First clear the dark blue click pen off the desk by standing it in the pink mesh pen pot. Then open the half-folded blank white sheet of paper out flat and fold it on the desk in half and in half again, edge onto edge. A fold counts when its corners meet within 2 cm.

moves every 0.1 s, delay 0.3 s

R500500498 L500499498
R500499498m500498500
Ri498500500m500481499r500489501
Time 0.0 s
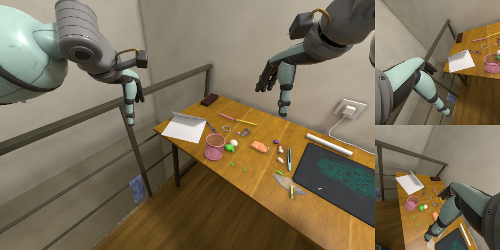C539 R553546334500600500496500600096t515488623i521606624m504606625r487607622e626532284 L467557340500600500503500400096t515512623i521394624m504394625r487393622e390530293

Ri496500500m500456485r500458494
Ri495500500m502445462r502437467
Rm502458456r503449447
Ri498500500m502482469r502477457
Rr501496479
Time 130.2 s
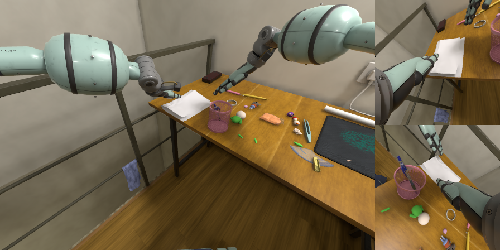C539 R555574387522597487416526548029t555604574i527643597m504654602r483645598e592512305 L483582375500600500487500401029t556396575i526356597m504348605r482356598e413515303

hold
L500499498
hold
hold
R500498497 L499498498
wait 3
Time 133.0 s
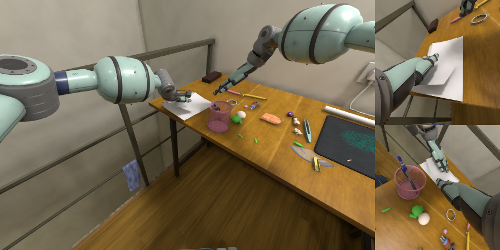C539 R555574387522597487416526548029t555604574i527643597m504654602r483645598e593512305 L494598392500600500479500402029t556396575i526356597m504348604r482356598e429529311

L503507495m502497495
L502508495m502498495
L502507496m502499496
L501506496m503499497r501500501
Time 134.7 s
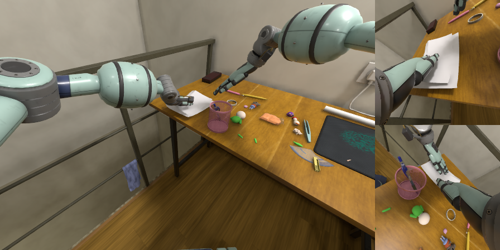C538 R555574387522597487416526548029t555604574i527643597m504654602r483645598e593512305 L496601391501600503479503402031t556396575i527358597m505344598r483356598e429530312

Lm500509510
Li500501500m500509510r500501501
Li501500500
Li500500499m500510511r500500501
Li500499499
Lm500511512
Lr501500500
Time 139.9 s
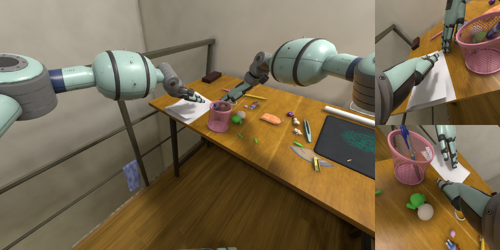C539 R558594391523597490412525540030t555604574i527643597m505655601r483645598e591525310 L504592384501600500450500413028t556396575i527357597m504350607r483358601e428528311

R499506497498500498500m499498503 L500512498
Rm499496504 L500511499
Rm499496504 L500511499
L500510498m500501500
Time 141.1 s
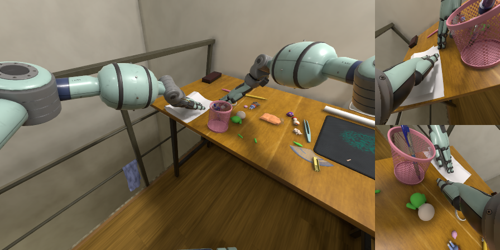C538 R558595391521597491411523540031t555604574i527643597m504657598r483645598e592526310 L505600384502600502450503413030t556396575i527357597m503345601r483357600e428531312

Rm500491510 L503503495m502500499r501497495
Rm500491510 L503502495m501500501r501498495
Rm500490510 L504502495i500501501m500501503r501497494
Rm500490510 L503502495m500502504r501497493
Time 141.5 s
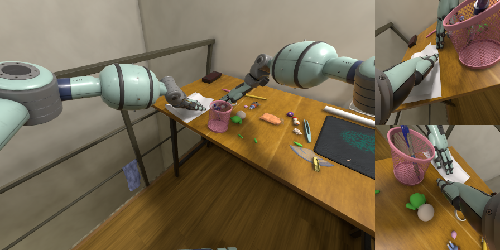C538 R558595391521597491411522540030t555604574i527643597m504655599r483645598e592526310 L506601383501600501450502413032t556396575i527356596m505344596r481354596e429531312

Rm500490511 L502502496m500503505r501496493
Li500501502r500501500
Rm500490511 Li500502502m501505506r500503504
Lm501506508r500503504
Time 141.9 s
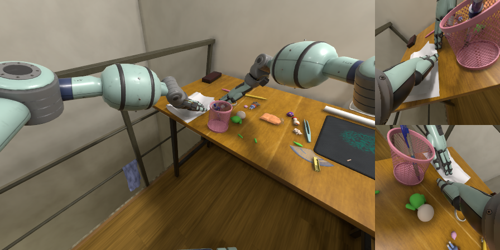C538 R557594391520598491411522540030t555604574i527643597m504654600r483645598e592526310 L507601382501600501450501413032t556396575i526356596m504343596r482351592e429531312

Rm500491510 Lm501507508r500503505
Lm501507509
Rm500490510 Li501501501m502508509
Rm500489511 Li501500501m502508510
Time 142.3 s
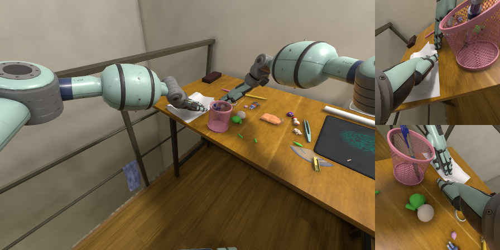C538 R557594391520598491411522540030t555604574i527643597m504654601r483645598e592526310 L508600382501600501450502413032t556396575i526357597m504343597r482353594e429531312

Lm502509510
Rm500490509 Li500499500m502509510
Lm502510511
Rm500490510 Li500499499
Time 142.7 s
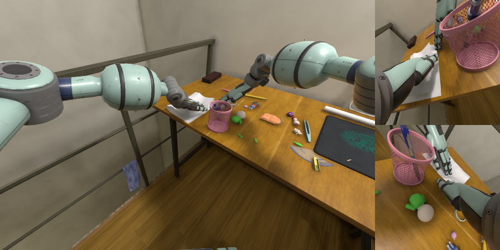C538 R557594391520598491411522540029t555604574i527643597m504654601r483645598e592526310 L508600382502600501450502413031t556396575i527357597m504344599r482355597e429531312

Rm500489511 Li500498498m502510511
hold
Lm502511511
Lm502511512
R503504496
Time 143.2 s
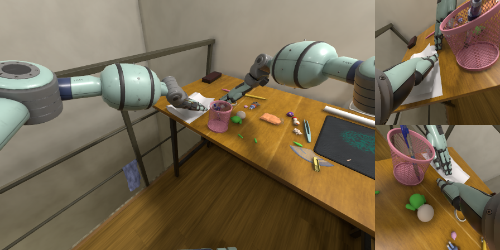C538 R557594391520598491411522540029t555604574i527643597m504654601r483645598e592526310 L508600382502600502450503413031t556396575i527356596m504345600r482355597e429531312

R503503496 Lm502511512
R504500497m501489511 Lm502512512
R504498498m501489511
R504497499
R503497500
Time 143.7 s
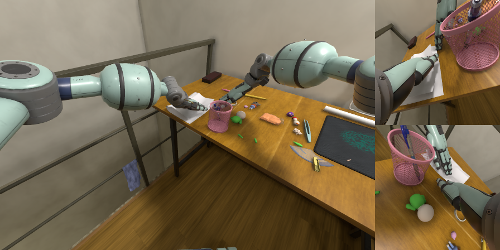C538 R558594391521597491411523540029t555604574i527643597m504653602r483645598e592525310 L508600382502600502450503413031t556396575i527356596m504346601r482355597e429531312

R503498501
R502500501 Lm502512511
R500501502m499497503
R498502502m498498502
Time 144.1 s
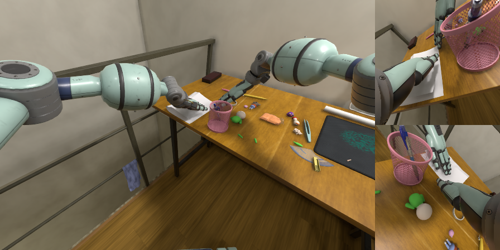C539 R558592392522597490411524539026t555604574i527643597m505646609r483645598e590525310 L508600382502600502450503413031t556396575i527356596m504346602r482355597e429531312

R497502501m497500500 Lm502512511
R497503501m497502498
R496504500m497503497
R496505499m498504497 Lm502511511
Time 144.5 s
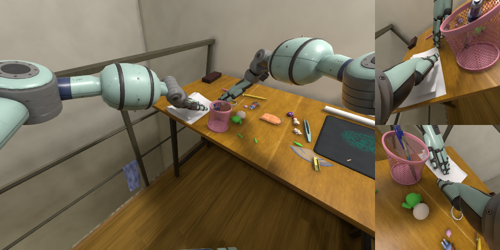C538 R558592394522597490411524539024t555604574i527643597m506644611r483645598e587527312 L508600383502600502450503413030t556396575i527356596m504347602r482355597e429531312

R497506498m498504496
R499507498m499505494
R500508497m499504495
R500508496 L500504496m502511511
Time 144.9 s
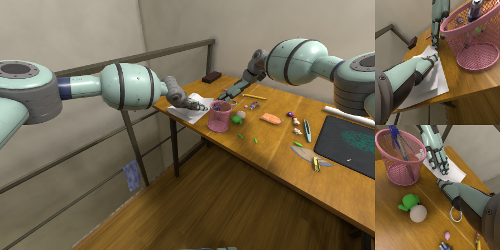C538 R557593395522597490411524539027t555604574i527643597m504649607r483645598e585528313 L508600383502600502450503413030t556396575i527356596m505347602r482355597e429531312

R499507496m499501499 L500500496
R499506496m500499501 L499495496
Rm500498502 L498489496m501509509
Rm500498503 L496483495m500506506e504495500
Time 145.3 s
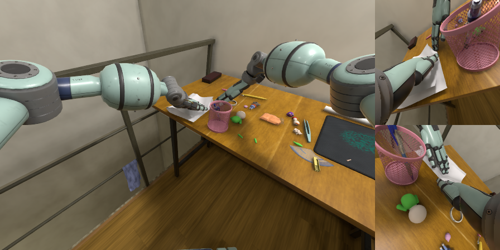C538 R557594396522597490411524540030t555604574i527643597m503655599r483645598e585529313 L508599382502600502450503413030t556396575i527356596m505348603r482355597e429530312

R500504495m500499502 L493476493m500501501
Rm500498503 L489471491m499494494
Rm500496505 L487469489500500500500m499493493
Rm500494507 L487472489502499500500m499492492
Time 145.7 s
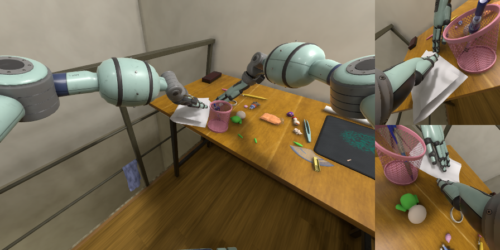C539 R556595396521597491411523540031t555604574i527643597m504657598r483645598e585529313 L507594381501600500450500413025t556396575i527356596m506357612r482355597e427526310

L488477489505498498500m499495495
Rm500494507 L488484490508497496500
Rm501494508 L489492491512496494500
Rm501493508 L490497491515496493500
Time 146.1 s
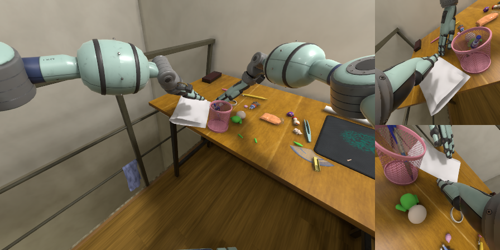C539 R556595396521597491411523540031t555604574i527643597m504656598r483645598e585529313 L502582377501600502451503413030t556396575i527356596m505348604r482355597e420519307

L491498491516495492500e480512495
Rm501492508 L492499491515495492500
Rm501493508 L492499492515495492500
Rm501492509 L492500492516495492500
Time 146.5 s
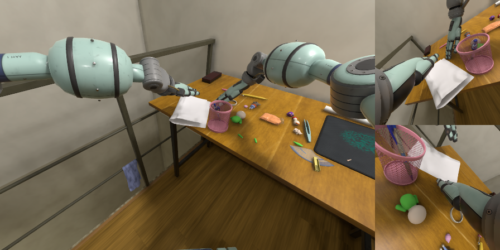C539 R556594396521597491411523540030t555604574i527643597m504656599r483645598e585529313 L497578374510597521457523413030t556396575i527356596m504347602r482355598e409520303

L492499492516495492500
L492499492516495492500
Rm501491510 L492499493516495492500
L492500493516495492500e492532497
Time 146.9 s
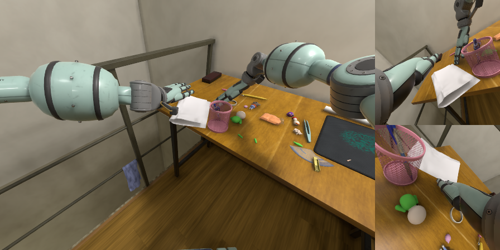C539 R556595396521597491411523540030t555604574i527643597m504655600r483645598e585529313 L494577372519588543468547418030t556396575i527356596m504347602r482355598e400531300

Rm501490510 L492500493516495493500
L492500493516495493500
Rm501490510 L493500493516495493500
L494500494514496493500
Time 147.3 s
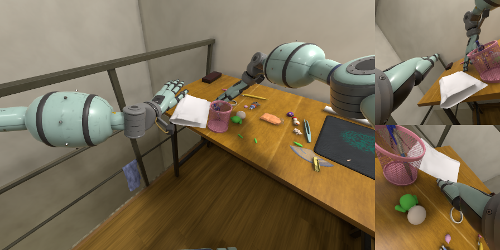C539 R556594396521597491411522540030t555604574i527643597m504655601r483645598e585529313 L491576370525573563480568429030t556396575i527356596m504347602r482355598e395543298

L496500495510497495500
L497500497507498497500
Rm502490511
hold
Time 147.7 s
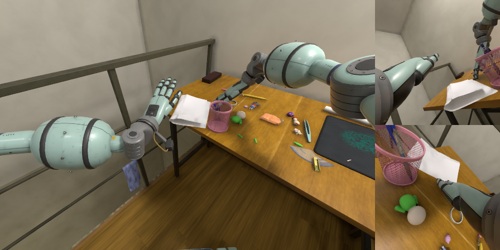C539 R556594396520597491411522540030t555604574i527643597m504654601r483645598e585529313 L488575368527556578493582444030t556396575i527356596m504347602r482355598e394554296

hold
hold
Rm501490510
hold
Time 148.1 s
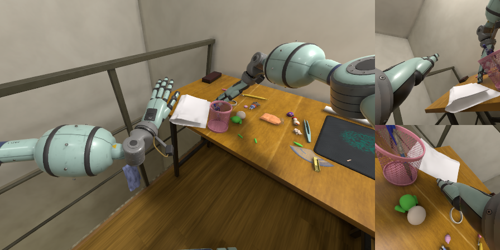C539 R556594396520598491411522540029t555604574i527643597m504654601r483645598e585529313 L487575368527552581495585447030t556396575i527356596m504347602r482355598e394556296

L501501501
hold
Rm502490510
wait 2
Lt501500500i500501501
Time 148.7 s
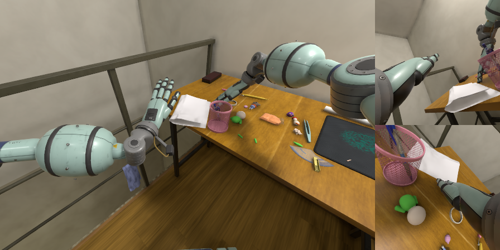C539 R556594396520598491411522540029t555604574i527643597m504654602r483645598e585529313 L488576368527552581495585447030t556396575i527356596m504347602r482355598e394556296

Rm501489510 Lt514512507i497507508m500512510r500504504
Lt523538524i493519517m499558524r501530519
Lt509568540i490527520m500598500r504580515
Rm502489511 Lt471588544i492527517m502590463r507597475
Lt441581527i495521511m503551454r506569448
Rm502488512 Lt452551509i498511505
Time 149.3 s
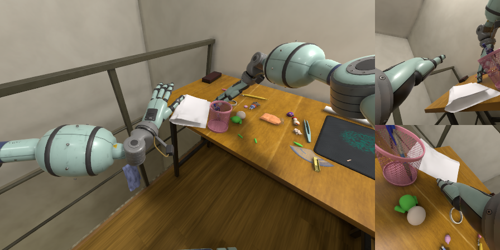C539 R556594396520598491411522540029t555604574i527643597m504653601r483645598e585529313 L488576368527552581495585447025t576430597i520374613m503406625r484391618e394556296

Rm502488512 Lt471525498
Rm502489512 Lt489509497m500501494
L501500499500499500500t494497500i500503501m500500495e505498504
R502503494 L504501498502497499500t497491501i500506502
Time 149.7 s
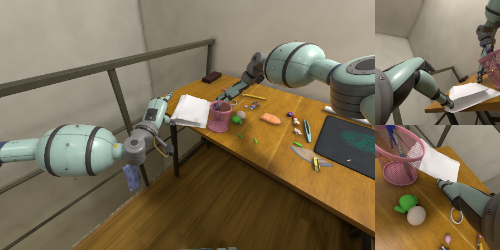C539 R556594396520598491411522540029t555604574i527643597m504653602r483645598e585529313 L488576368527552581495585447068t521509624i515394624m506457580r490460567e394556296

R502501494m501490510 L508503496504495499500t499489501i500509502
R502496494498500497500 L514507493507492498500t500489500i500510501
R500492495499501499500m501490509 L518508491510489497500t500489500i500510500
R497489495501501502500m501490509 L521509489512487497500t500489500i500510500
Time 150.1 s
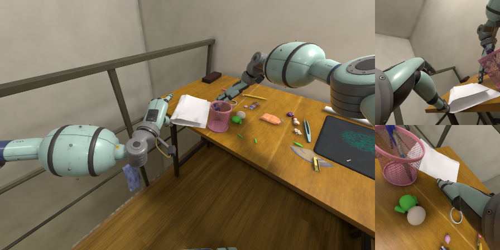C539 R556594396521597491411522540029t555604574i527643597m505652603r483645598e585529313 L489576367524550583497586449059t515503625i515400625m506457575r490460566e397557298

R492488496502502504500m500494505 L521509489512486497500t500489500i500510500
R487489496502502504500m499506495 L521509489512485497500t500489500i500511500
R483494497502502503500m499509492 L521510489513485497500t500491500i500510500
R483501498501501502500m499508492 L521510489513486497500t500498500i500505500e548536498
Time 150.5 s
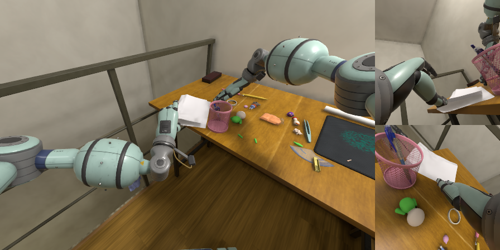C539 R554590396517598492411519542023t555604574i527643597m506641614r483645598e587527312 L496579364511536593509593463039t515489625i515414626m506457575r490460566e412569303

R485505498m500506494 L521509490511487497500t500499500i500504500e544538492
R490508497m500504495 L518508493509489497500t500501500i500503500e539534489
R496509496 L514507498508491498500t500493499i500510499m500500498r500500498e532526489
R500510496 L509505503505495499500t500499500i500502500m500499500r501500500e521518491
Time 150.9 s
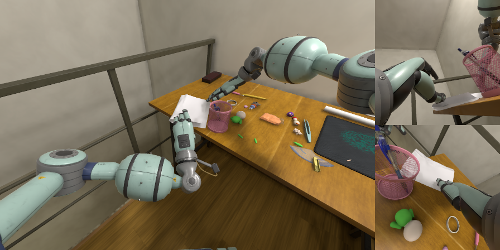C539 R547590396514599493411516543028t555604574i527643597m505651605r483645598e585527312 L504583360493519598519597482028t515483625i515422626m506457575r490460566e431583303

R500511497m500499500 L505504506t500499500e512511494
R500511497m500499500 L503502506501500500500m500500501r500500501e506508495
R500509496 L501500504e504507496
R501510495m499503495 L501500501500500500500
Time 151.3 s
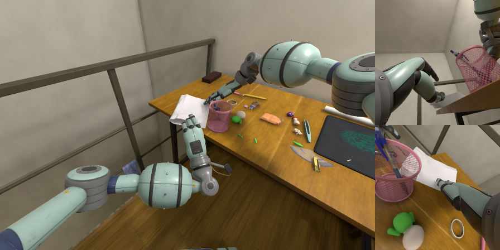C539 R546594396514599493411516543028t555604574i527643597m505651606r483645598e585529313 L508585361484512598522597491024t515480624i515427626m506456574r490460566e440591299

R501510496m500500499 L500500500
Rm500500498
R501507496m500500498
Rm499500497
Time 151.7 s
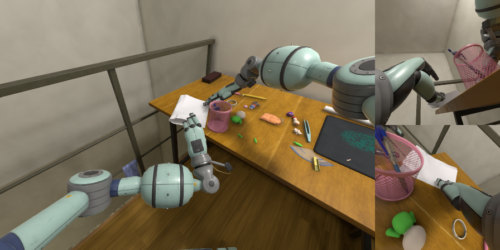C538 R546596397511599495411513544029t555604574i527643597m504654602r483645598e586530313 L508586363484512598523597492024t515480624i515426626m506457574r490460566e441592298

Rm500500497
Rm500499498
R501502496
Rm500494506 L500499499
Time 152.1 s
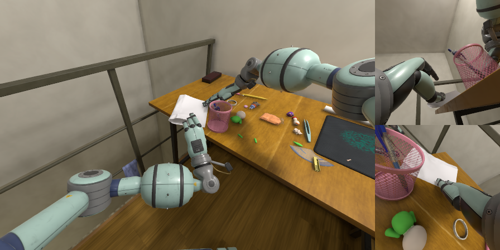C539 R546597397511599494411513544031t555604574i527643597m504657596r483645598e586530313 L508586363484512598523597492024t515480624i515426626m506457574r490460566e441592298

Rm500496505
Rm500496506 L500499499
Rm501496507
Rm501495508
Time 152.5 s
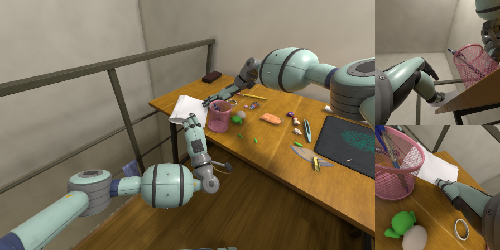C539 R546597397512599494411514544031t555604574i527643597m504656595r483645597e586530313 L508586363484512598523597492024t515480624i515426626m506457574r490460566e441592298

Rm501494509 L500499499
hold
Rm500493509
Rm500492509
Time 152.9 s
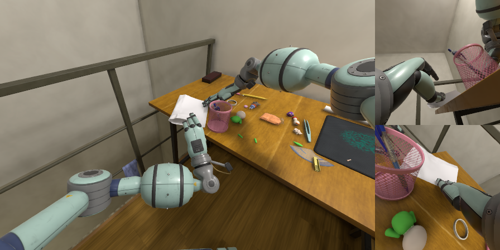C539 R546597397512599494411513544031t555604574i527643597m504657597r483645597e586530313 L508585363484512598523597492024t515480624i515426626m506457574r490460566e441592298

Rm500492509 L500500500501500502500
Rm500492510 L502500501502501505500e500504497
Rm500491510 L504501502503502509500e498506495
L505501503504502511500e498502498
Rm500492508 L504501505504502511500
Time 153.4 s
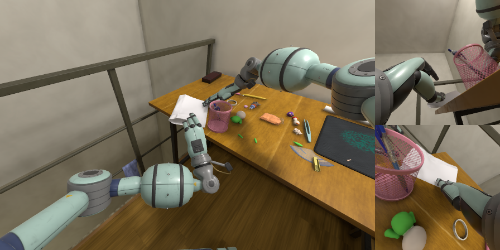C539 R546597397511599495411513544030t555604574i527643597m504656599r483645597e586530313 L508585363484511598521598493024t515480624i515426626m506457574r490460566e441593298

Rm501491509 L504501505503502509500
Rm501491510 L503500505502501506500
Rm501490510 L502499506
L502499506
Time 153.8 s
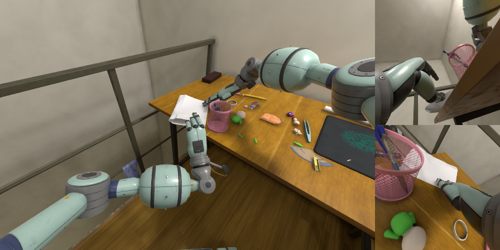C539 R546597397511599495411512544030t555604574i527643597m504655600r483645597e586530313 L510586365486503599506600497024t515480624i515426626m506457574r490460566e439592298

Rm501490510 L502500505
Rm501490510 L502500506
Rm501490510 L502500506t501503500
Rm501490511 L502501505
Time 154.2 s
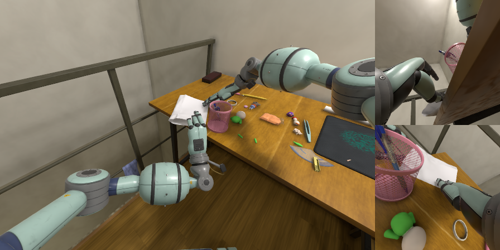C538 R546597397511599495411512544030t555604574i527643597m504654601r483645597e586530313 L511586367486502599503600499023t514479624i515426626m506457574r490460566e440592299

L501501503t501504500
hold
Rm501489511 Lt501506501
Lt502506501
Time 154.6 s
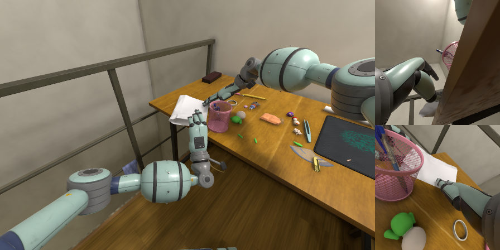C538 R546597397511599495411512544030t555604574i527643597m504654601r483645597e586530313 L512585369486502599503600499021t514477624i515426626m506457574r490460566e441591299

hold
Lt502501500i500503499
Lt501495500i500506500
Lt501494500
Li499504500
Lt500496500i499506500
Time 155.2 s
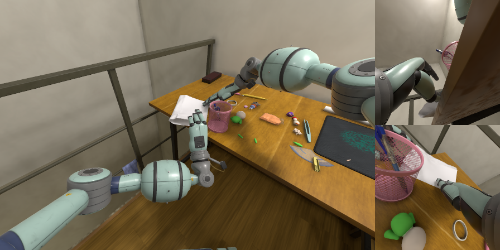C538 R546596397511599495411512544029t555604574i527643597m504654602r483645597e586530313 L512585369486502599503600498022t514478624i516427625m506457574r490460566e441591299

Lt500496500i500506500
Lt500496500i501506500
Lt500496500i501507500
Lt500496500i501506500
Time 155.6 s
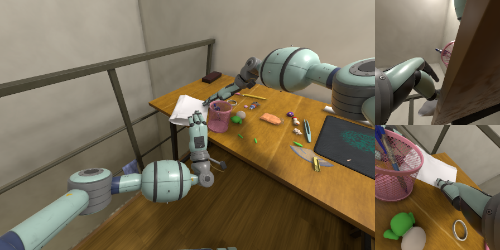C539 R546596397511599495411512544029t555604574i527643597m505654602r483645597e586530313 L512586370486502599503600499012t515472624i515433626m506457574r490460566e441591299

Rm500489510 Lt499496500i500506500
Lt499495500i500507500
Lt500495500i500506500
Lt500495500i501507499
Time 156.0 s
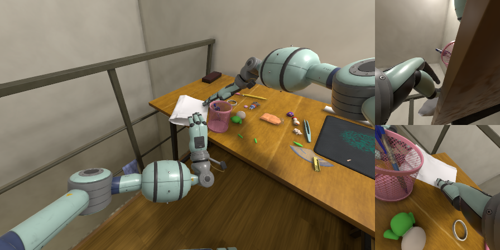C539 R546596397511599495411512544029t555604574i527643597m505654602r483645597e586530313 L512586370486502599503600499004t515467625i516441626m506457574r490460566e441591299

Lt500495500i501508498
Lt500495500
Lt500493500
Lt501494498i501503499
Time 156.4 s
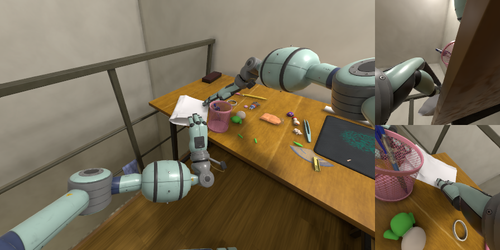C539 R546596397511599495411512544029t555604574i527643597m504653602r483645597e586530313 L512586370486502599503600499000t515462625i516448626m506457574r490460566e441591299

L500498500t501489496i501508497m500500498r500500498
Rm501490511 Lt501487496i501510497m500500497r500500497
Lm500500497
Lm500500497r500500497
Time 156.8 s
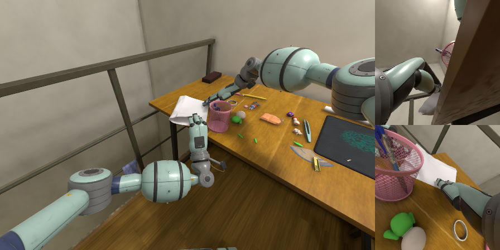C539 R546596397511599495411512544029t555604574i527643597m504653602r483645597e586530313 L512586370486502599503600499000t515463626i517450625m506457574r490460566e441591299

Rm500489511 L500499499m500500497r500500497
Li502510496m500500497
Lm500500497r500499497
Lm500500497
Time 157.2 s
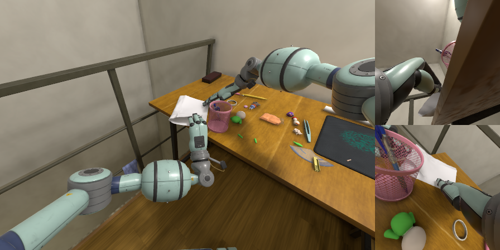C538 R546596397511599495411512544029t555604574i527643597m505654602r483645597e586530313 L512585370486502599503600499000t514461626i517449625m506457570r490460562e441591299

Lm500500497r500499498
Lm500499498r500499498
Rm500489510
hold
hold
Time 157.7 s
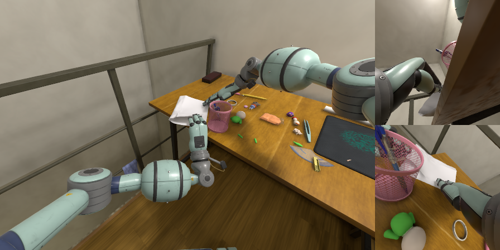C539 R546596397511599495411512544029t555604574i527643597m504653602r483645597e586530313 L512585370486502599503600499000t514461626i517448626m506456565r490458558e441591299

Rm500490510
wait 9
Lt501490497i501510497
Lt501497498i500501499m500501503r500501503
Lt501506499i499491500m500500506r500502506
Rm501489511 Lt501510499i498487500m500500506r500502507
Lt501511499i498487500m500499504r500500506
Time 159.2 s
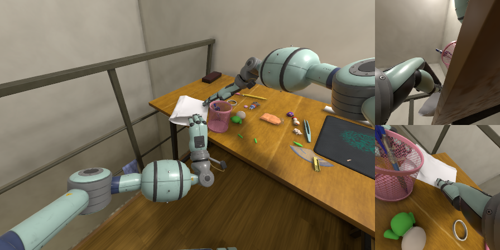C539 R546596397511599495411512544029t555604574i527643597m504653602r483645597e586530313 L512585370486502599503600499000t514461626i517448626m506456565r490458557e441591299

Lt500506500i499493500m500500502r500500503
Lm500500502r500500502
hold
hold
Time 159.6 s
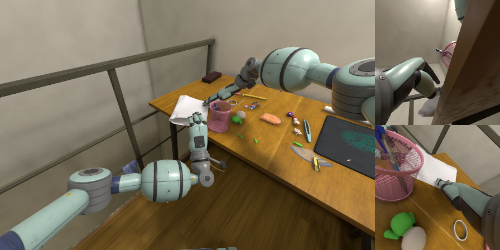C539 R546596397511599495411512544029t555604574i527643597m504653602r483645597e586530313 L512585370486502599503600499009t515470624i515436625m506456572r490460565e441591299

Lm500501501
L501500500499501500500
L501499501497503500500
L500498503495507501500
Rm500489511 L499497505492510501500
L500498506490512501500
